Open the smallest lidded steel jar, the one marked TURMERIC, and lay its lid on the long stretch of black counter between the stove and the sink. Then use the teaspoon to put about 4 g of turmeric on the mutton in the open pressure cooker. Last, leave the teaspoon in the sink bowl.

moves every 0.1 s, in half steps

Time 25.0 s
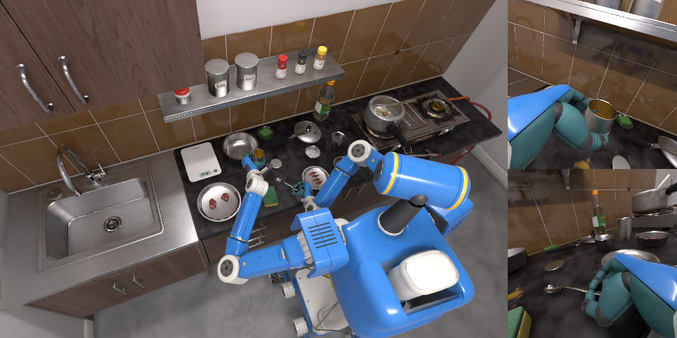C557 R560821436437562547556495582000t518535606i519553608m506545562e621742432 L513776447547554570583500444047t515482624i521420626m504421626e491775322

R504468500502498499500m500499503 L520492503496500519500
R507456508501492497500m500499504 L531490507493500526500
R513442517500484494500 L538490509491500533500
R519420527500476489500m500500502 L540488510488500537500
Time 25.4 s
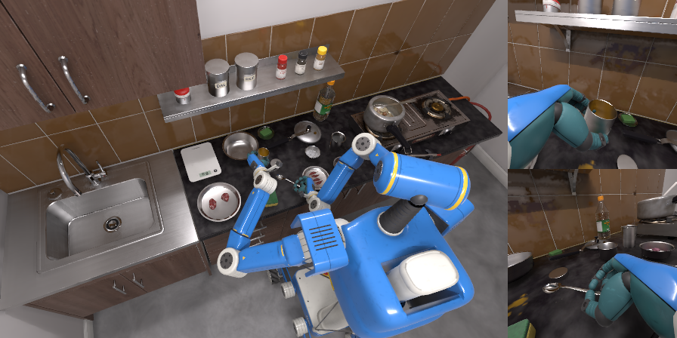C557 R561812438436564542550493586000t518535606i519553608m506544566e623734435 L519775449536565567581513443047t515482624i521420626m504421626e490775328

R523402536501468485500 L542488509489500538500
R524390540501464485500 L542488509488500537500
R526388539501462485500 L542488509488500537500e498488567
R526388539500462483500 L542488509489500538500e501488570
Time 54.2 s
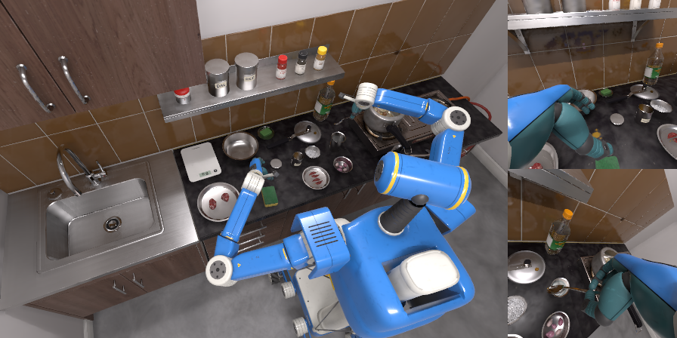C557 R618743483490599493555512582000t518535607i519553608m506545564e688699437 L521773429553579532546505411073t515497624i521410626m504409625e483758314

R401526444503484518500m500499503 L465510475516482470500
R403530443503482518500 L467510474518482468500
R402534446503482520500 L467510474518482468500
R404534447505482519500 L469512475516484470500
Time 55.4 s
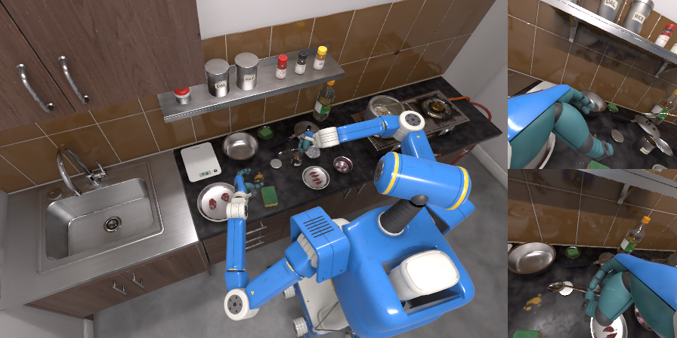C557 R557765451457590490516519597000t518535607i519553608m506544568e656715445 L509776422568545558565500424073t515497624i521410626m504409625e498771293

R415532451505484518500i500496498m500501498
R434524461503486514500t500505498m500500497
R456516474502490510500t501506497i501495497m500500497
R480506486t501505498i501496498m500501498
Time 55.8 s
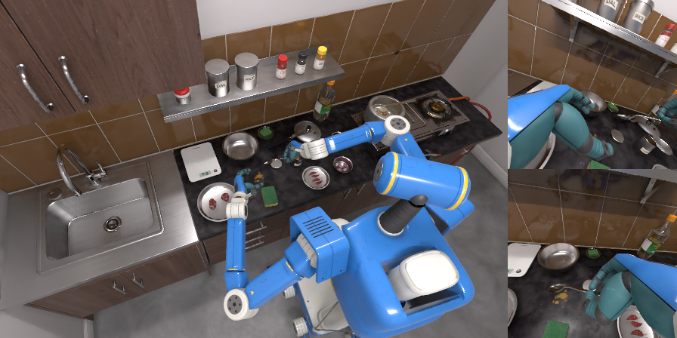C557 R542770444451586487505517598000t518535607i519553608m506544565e646720444 L509776422568545558565500424073t515497624i521410626m504409625e498771293

Rt500503498i500497498m500501499
R504496499501500502500m500500501
R504496499m500499503
hold
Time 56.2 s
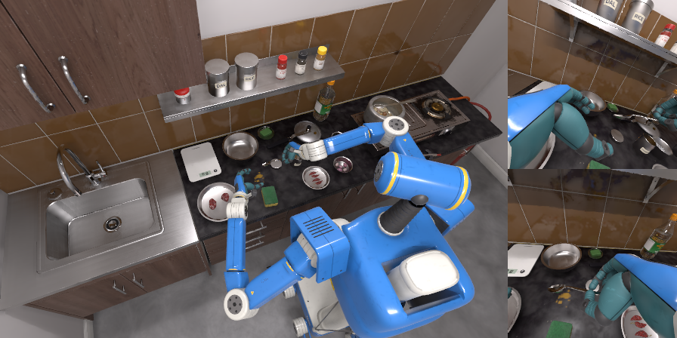C557 R541771443450585487504517598000t518535606i519553608m506544565e646721444 L509776422568545558565500424073t515497624i521410626m504409625e498771293

hold
hold
R504496500
hold
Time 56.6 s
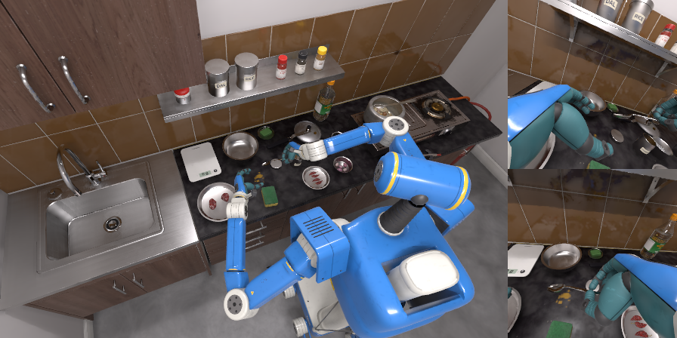C557 R541771443450585487504517598000t518535606i519553608m506544566e646721444 L509776422568545558565500424073t515497624i521410626m504409625e498771293

hold
hold
hold
B500503500
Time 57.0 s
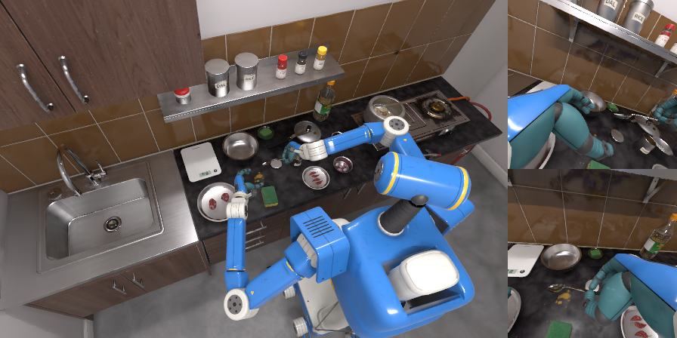C557 R541771443450585487504517598000t518535606i519553608m506544566e646721444 L509776422568545558565500424073t515497624i521410626m504409625e498771293

B501509501
B502515502
B503521503
B504528503
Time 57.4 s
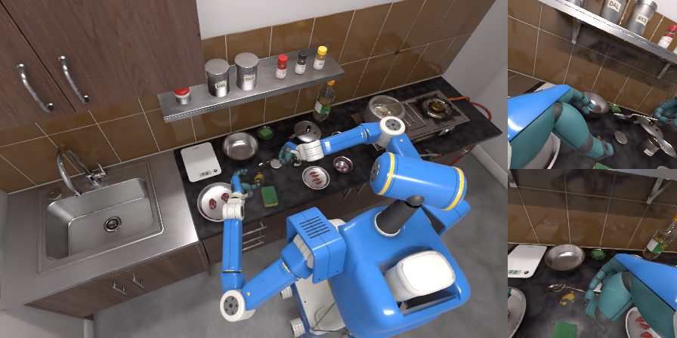C557 R536770442449585487503517598000t518535606i519553608m506544566e639721443 L503776420567546558566500425073t515497624i521410626m504409625e493771292

B505534504
B505539505
B506543505
B507548506
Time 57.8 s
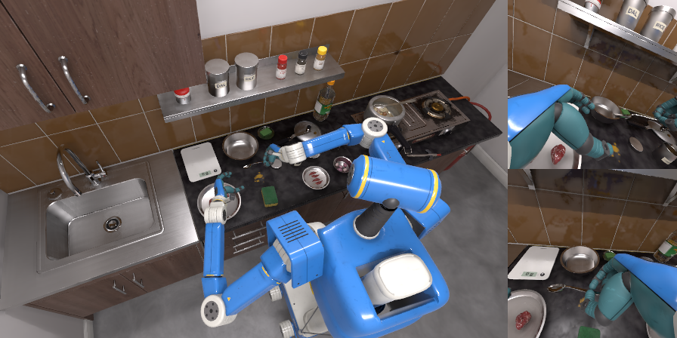C557 R517770439450585486502517598000t518535606i519553608m506544566e621721441 L485776416566546559567500425073t515497624i521410626m504409625e476771287

B507553507
B507558507
B508561507
B508565508
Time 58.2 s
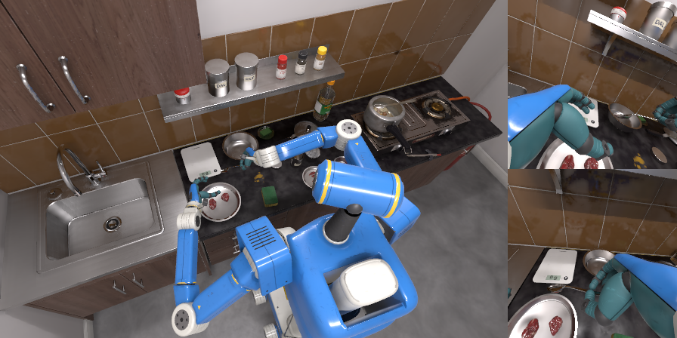C557 R490770433450585485500517598000t518535606i519553608m506544566e594721437 L459776410565546561568500427073t515497624i521410626m504409625e453771281

B508567508
L499498498 B509569508
B510571509
B509571509
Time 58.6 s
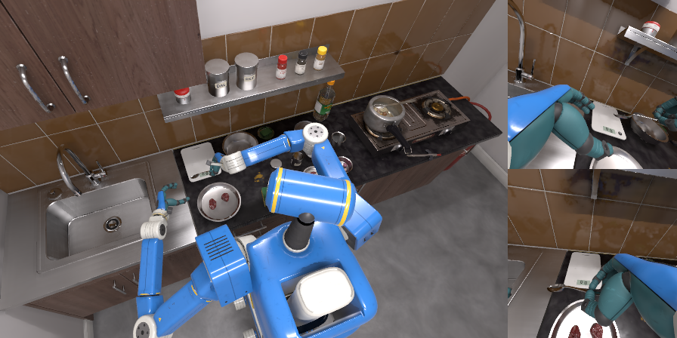C557 R457771425451585484498517598000t518535606i519553608m506544566e561721432 L426776401564545562570500429073t515497624i521410626m504409625e424771272

B509573509
B510572509
B510571508
B509570508
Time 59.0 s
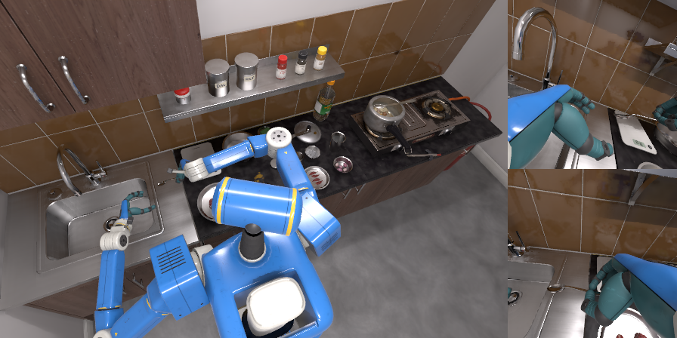C557 R422771416451586483495517598000t518535606i519553608m506544566e527721426 L392776391562545564572500431073t515497624i521410626m504409625e394771262

B509569509
B509567509
B508564508
B508561507
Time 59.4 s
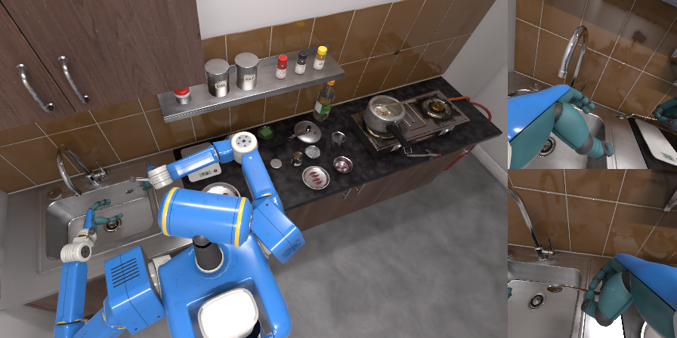C557 R391771406452585481492517598000t518535606i519553608m506544566e495720419 L361776381560545566574500432073t515497624i521410626m504409625e366771252

B507557507
B507553506
B506549506
B506543505
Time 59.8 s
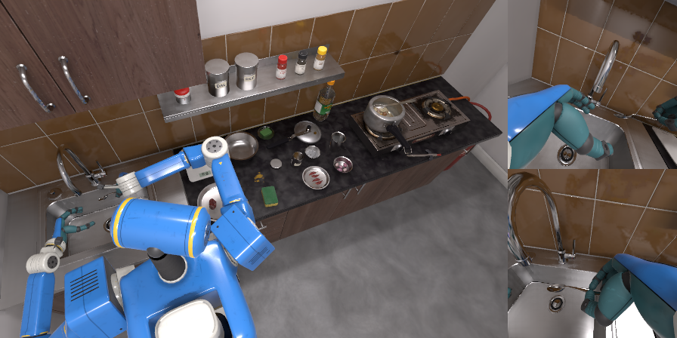C557 R366771398452586480491517598000t518535606i519553608m506544566e470720413 L337776372559545567575500434073t515497624i521410626m504409625e344771244

B505538505
B504533504
B503526503
B503520503
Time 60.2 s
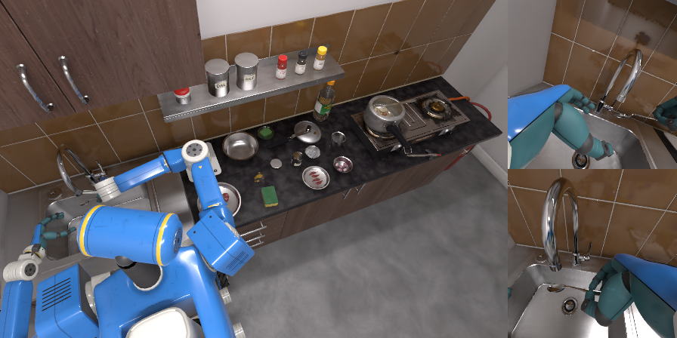C557 R350771393452586480489517598000t518535606i519553608m506544566e455721409 L322776366558545568576500435073t515497624i521410626m504409625e331771238

Rt499502499i501497498m500500501 B502514502
B501509501
hold
hold
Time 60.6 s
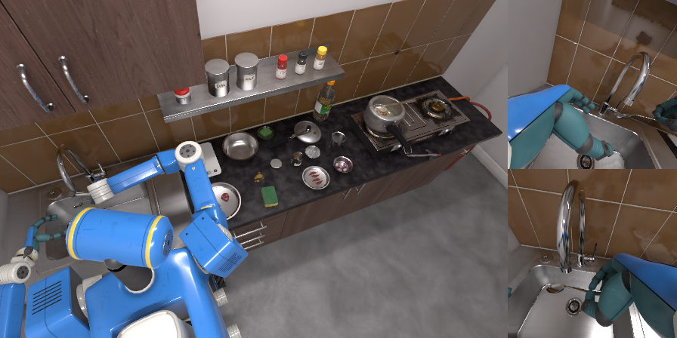C557 R346771391452585480489517598000t518535606i519553608m506544567e450721408 L317776365558545568576500435073t515497624i521410626m504409625e327771237

hold
hold
hold
hold
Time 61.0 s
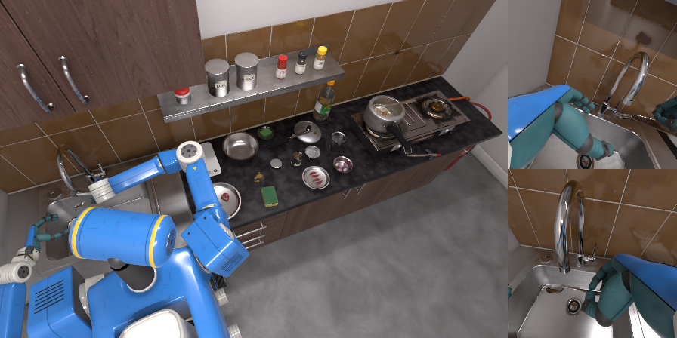C557 R347771391452585479489517598000t518535606i519553608m506544567e450721408 L318776365558545568576500435073t515497624i521410626m504409625e327771237

R501500497 L501500497
R504508499e497512499 L504508499e498512501
R504524499e497528499 L504524499e499528503
R502542499e497544499 L502540499e501542502
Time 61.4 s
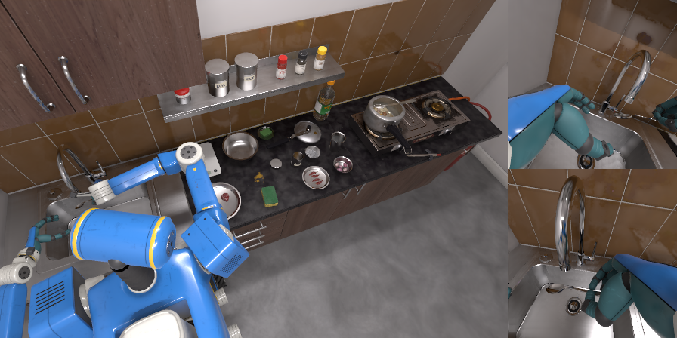C557 R346773391452585480489517598000t518535606i519553608m506544567e450723408 L318779365558545568576500435073t515497624i521410626m504409625e327773236

R502554499e497552499 L502552499e503548501
R502552499e498552501 L503552501e501548502
R504544499e500548500 L502546499e500546500
R504538499e500542500 L502538499e498544501
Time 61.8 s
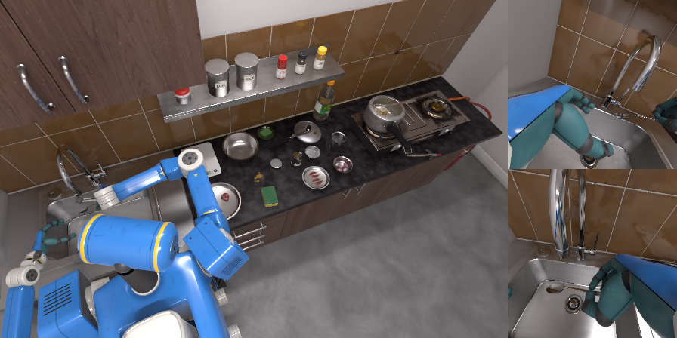C557 R346784391452585480489517598000t518535606i519553608m506544567e450733408 L318789365558545568576500435073t515497624i521410626m504409625e328783236

R504538499e500542500 L504538499e498544501
R502540499e497544499 L504540499e498544501
R502542499e497546499 L502540499e498546501
R502536499e500544500 L502536499e496546501
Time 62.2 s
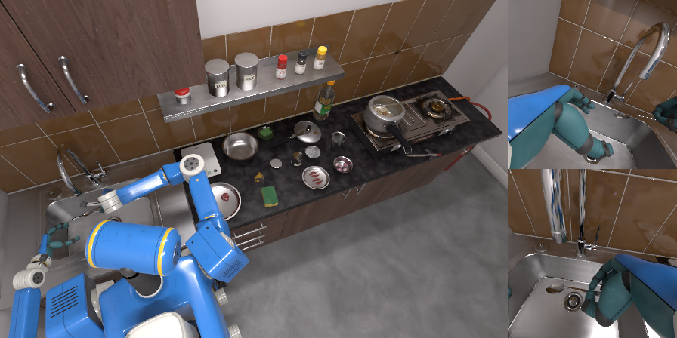C557 R346793391452585480489517598000t518535606i519553608m506544567e450742408 L318798365558545568576500435073t515497624i521410626m504409625e328792236

R504522499e500532500 L502522499e494534502
hold
hold
hold
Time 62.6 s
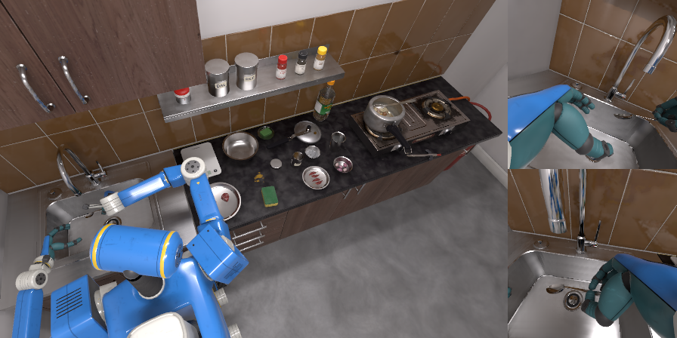C557 R346795391452585480489517598000t518535606i519553608m506544567e450745408 L318801365558545568576500435073t515497624i521410626m504409625e327796236

hold
R502498499
R500500500
R494516507
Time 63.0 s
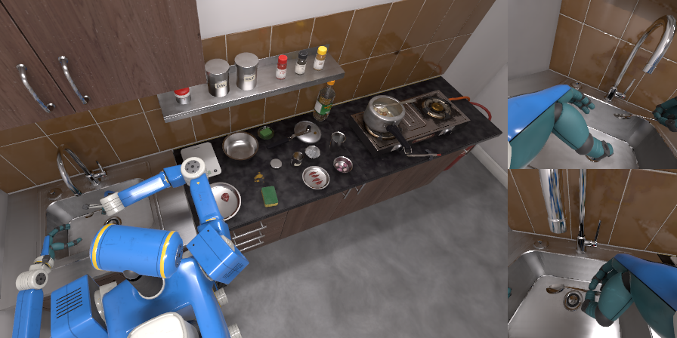C557 R346796391452585480489517598000t518535606i519553608m506544567e450746408 L318801365558545568576500435073t515497624i521410626m504409625e327796236

R486540514501500502500
R476568522499500503500
R468588529500502504500
R464596533500502504500t501503499
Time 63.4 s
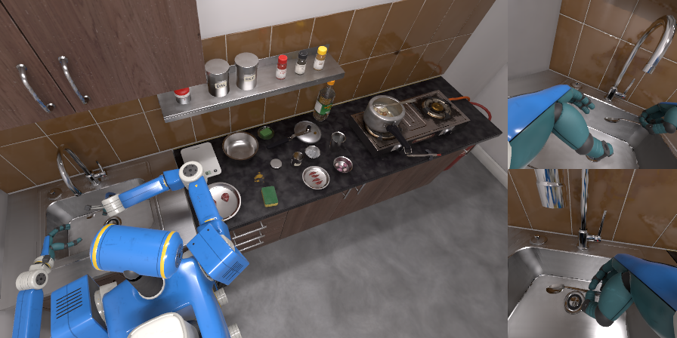C557 R341808396451585479489518598000t518535606i519553608m506544567e447753407 L318801365558545568576500435073t515497624i521410626m504409625e327796236

R462600530500500504500t501504498
R461602526i500496498m500500499
R460604524m500501498
R459604522t501505498i501495498
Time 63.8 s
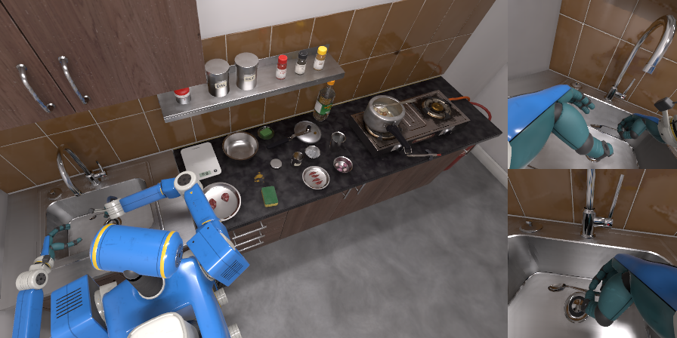C557 R333828401450584479489518598000t518535606i519553608m506544566e441765402 L318801365558545568576500435073t515497624i521410626m504409625e327796236

R460604520501502502500t501506497i501495497m500501498
R465592514m500500498
R472578511m500500498
R486558508
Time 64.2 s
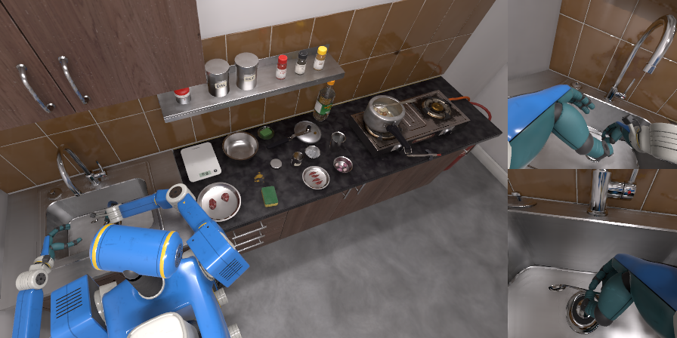C557 R326848405450584479489518598000t519535606i519553609m506545564e432776393 L318801365558545568576500435073t515497624i521410626m504409625e327796236

R498542505501500502500
R506532504t499504498
R508528503t499503499i501497498
R509530501t499502499m500500502
